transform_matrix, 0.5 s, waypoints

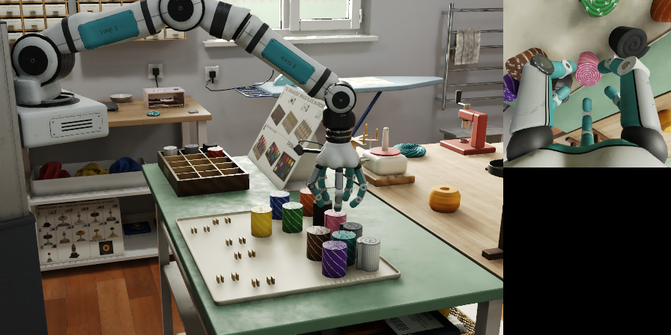R 590 -446 904, 0 0 -100, 93 -37 0, 63, tips 0 -40 146, 37 -12 147, 23 32 146, -23 32 146, -38 -12 146. Base. Camera -382 -1441 1396, 56 78 -28, 81 -59 -1
matrix: 0.371 0.928 0.003 0.590 0.928 -0.371 0.002 -0.446 0.003 0.002 -1.000 0.904; gripper: 0.063; thumb: 0.000 -0.040 0.146; index: 0.037 -0.012 0.147; middle: 0.023 0.032 0.146; ring: -0.023 0.032 0.146; little: -0.038 -0.012 0.146
base: 0.000 0.000 0.000

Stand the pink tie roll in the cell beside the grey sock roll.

matrix: 0.371 0.928 0.002 0.593 0.928 -0.371 0.003 -0.441 0.003 0.001 -1.000 0.871
